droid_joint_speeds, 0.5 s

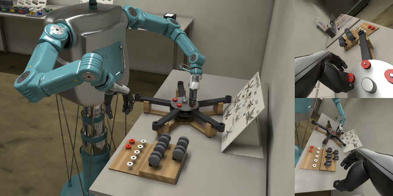R joints 61 57 -31 85 99 -96 -51, 473 -345 370, 0 0 -100, 26 97 0, 46, tips 15 16 125, 23 77 125, 6 77 126. L joints 45 68 -67 97 99 -39 -48, 428 301 132, 2 -3 -100, -51 86 -4, 43, tips 15 -18 125, 24 -76 126, 6 -76 125. Torso joints 388. Base. Camera 1126 -1109 941, -51 73 -46, 81 58 2

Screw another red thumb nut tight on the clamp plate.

[0.00, 0.00, 0.00, 0.00, 0.00, 0.00, 0.00, 0.52, 0.000, 0.000, 0.000, 0.000, 0.000, 0.000, 0.000, 0.000, 0.000, -0.30, 0.06, 0.17, 0.05, 0.42, 0.44, -0.31, 0.40, 0.000, 0.021, 0.000, 0.000, -0.022, 0.000, 0.000, -0.022, 0.000, 0.000, 0.000, 0.000, 0.000]
